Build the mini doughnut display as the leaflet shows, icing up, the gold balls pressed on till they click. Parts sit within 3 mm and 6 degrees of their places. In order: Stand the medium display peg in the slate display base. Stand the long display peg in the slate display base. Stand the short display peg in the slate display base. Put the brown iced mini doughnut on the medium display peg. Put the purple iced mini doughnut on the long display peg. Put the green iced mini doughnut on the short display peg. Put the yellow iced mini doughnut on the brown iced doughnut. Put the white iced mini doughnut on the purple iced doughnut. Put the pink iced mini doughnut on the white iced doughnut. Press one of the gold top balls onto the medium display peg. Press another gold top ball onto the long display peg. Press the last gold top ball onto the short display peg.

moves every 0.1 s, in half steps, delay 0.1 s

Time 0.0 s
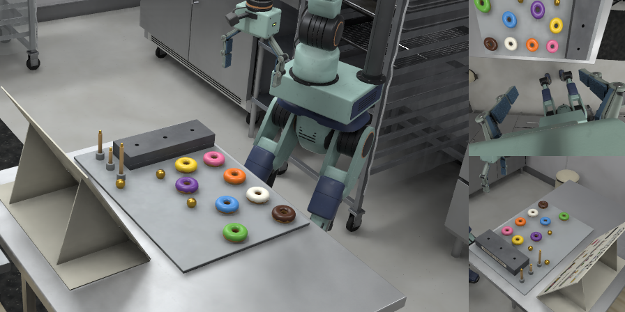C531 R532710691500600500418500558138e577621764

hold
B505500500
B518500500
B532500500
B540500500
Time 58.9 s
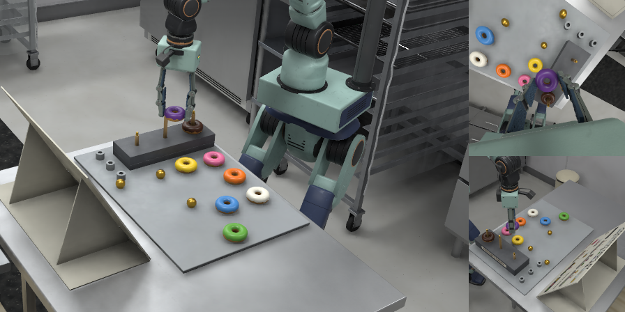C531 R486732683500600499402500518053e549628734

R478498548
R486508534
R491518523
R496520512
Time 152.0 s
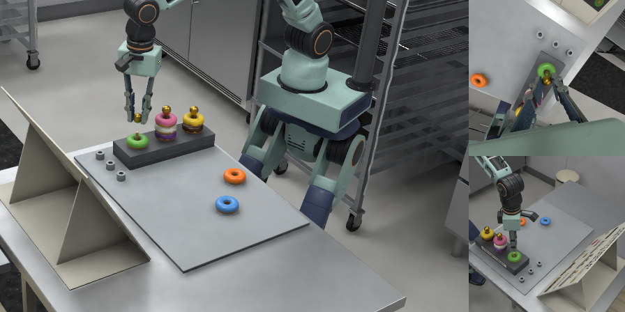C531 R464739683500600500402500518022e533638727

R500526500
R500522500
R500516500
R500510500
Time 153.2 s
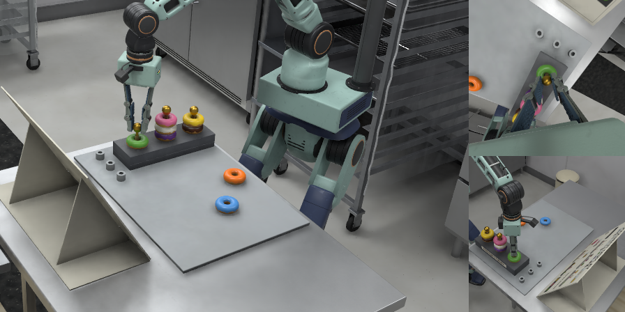C531 R464746683500600500402500518022e532640726

R500504500
R500506500
R500506500
R500506500
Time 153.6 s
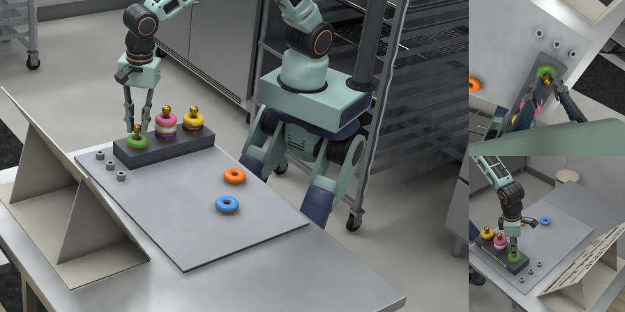C531 R463747683500600500402500518022e531640725

R502504501
hold
hold
hold
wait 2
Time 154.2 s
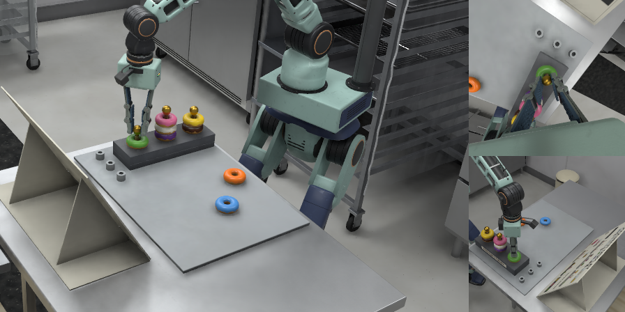C531 R464747683500600500402500518022e531640725

R500504500
R500508500
R500510500
R498510499
R500510500
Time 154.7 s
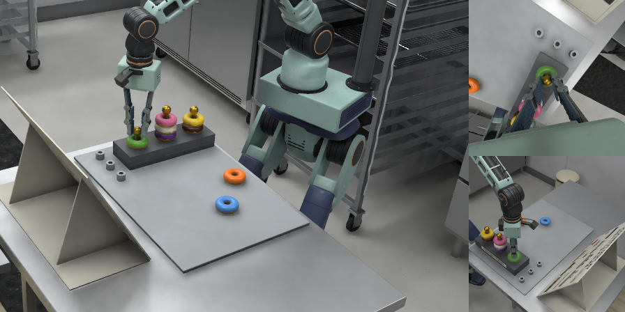C531 R464749683500600500402500518022e531641725

R500510500
R502514501
R502516501
hold
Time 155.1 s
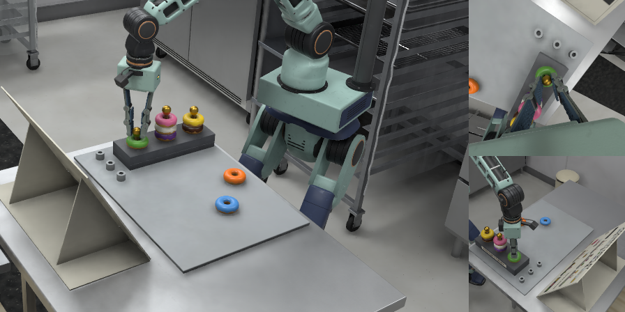C531 R463749683500600500402500518022e531641725

hold
hold
hold
hold
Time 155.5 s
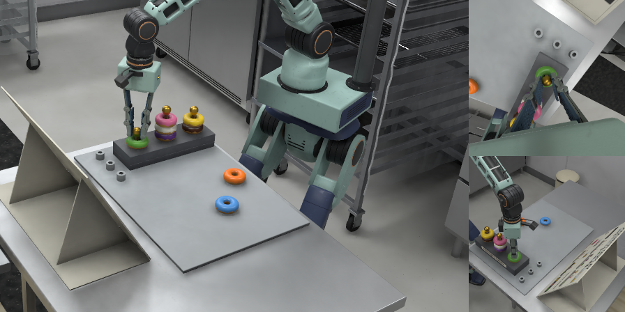C531 R463749683500600500402500518021e531641725

R500506500
R500500500
R500494500
R502488501
R500482500
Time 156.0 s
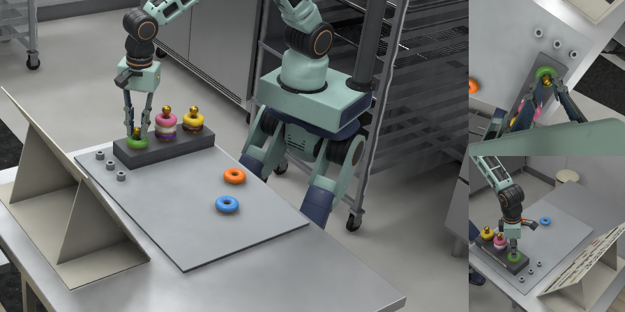C531 R463749683500600500402500518021e531641725

R500484500
R500486500
R498490499
R498494499
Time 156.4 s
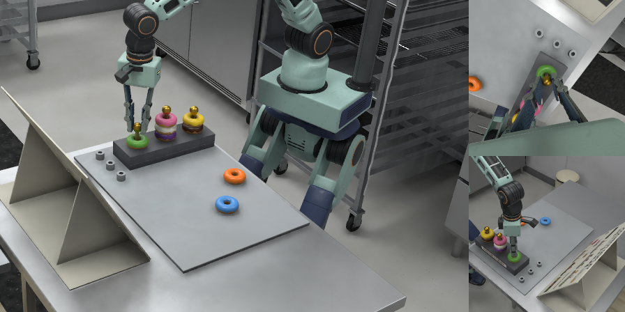C531 R464746683500600500402500518021e532640726

hold
hold
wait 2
R502504501
R504510501
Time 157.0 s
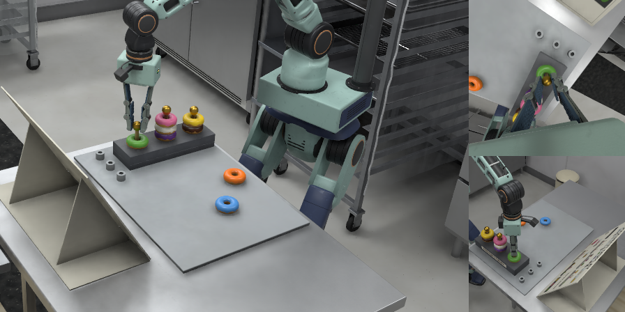C531 R463745683500600500402500518021e532640726

R503514500
R500516500
R499514502
R500512503
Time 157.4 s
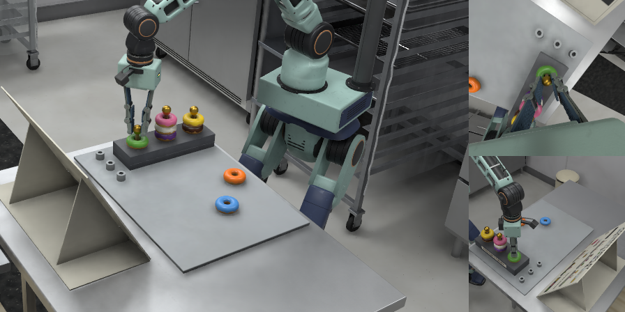C531 R464748683500600500402500518021e531640725

R502508501
R500506500
hold
hold
hold
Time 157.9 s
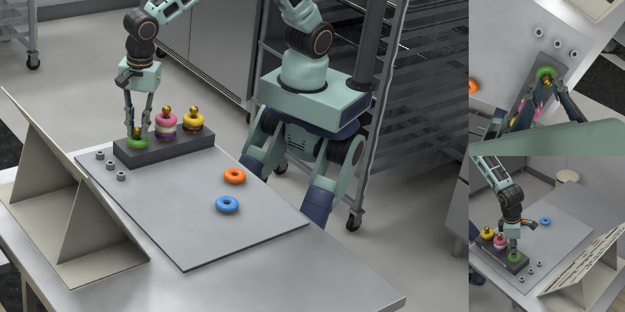C531 R464749683500600500402500518021e531641725

hold
hold
R500502500500500500516
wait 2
R500500500
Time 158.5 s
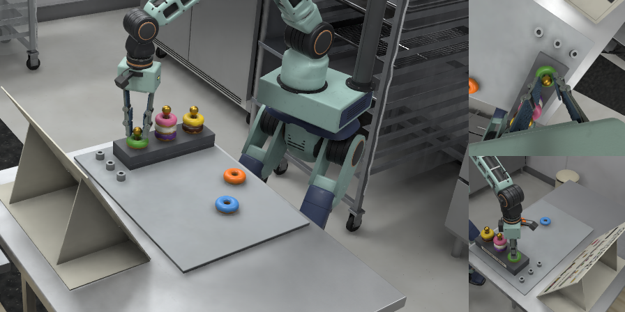C531 R464750683500600500402500518035e531641725

hold
hold
R500494500
R500486500
R500476500
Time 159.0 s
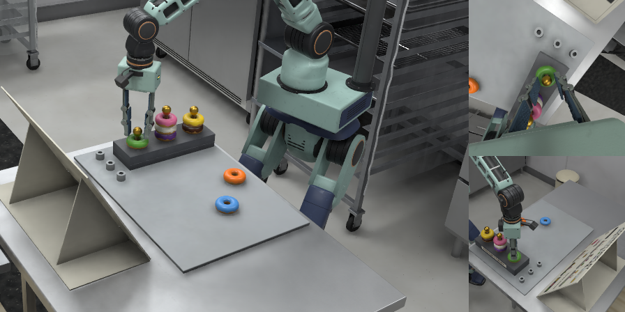C531 R464749683500600500402500518038e531641725

R502466501
R502456501
R501448498
R504438498
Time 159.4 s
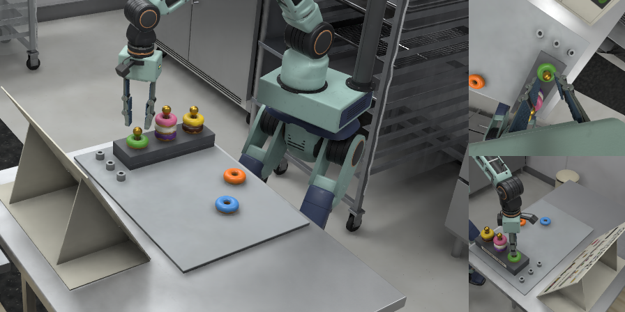C531 R464741683500600500402500518038e533639727

R512432496500500500511
R537438489
R562450478500500500527
R580470470
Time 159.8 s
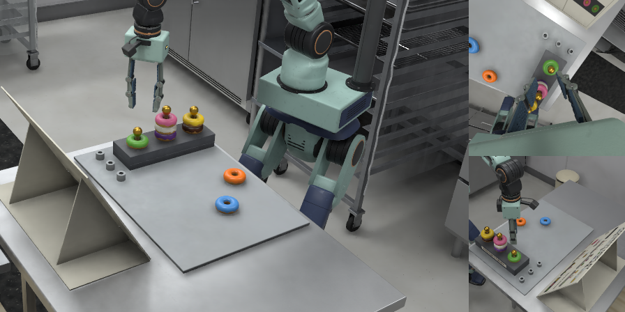C531 R469727681500600500402500518052e538634730

R582486470501500498528
R584492468
R586492468501500498530
R588492469
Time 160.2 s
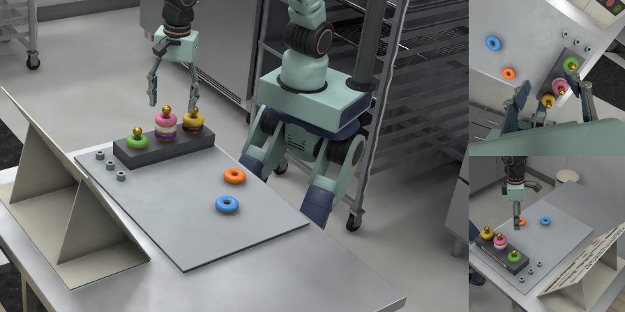C531 R487724675500600500402500518088e548629732

R585492470500500500525
R578492472
R573492476500500497520
R563496481
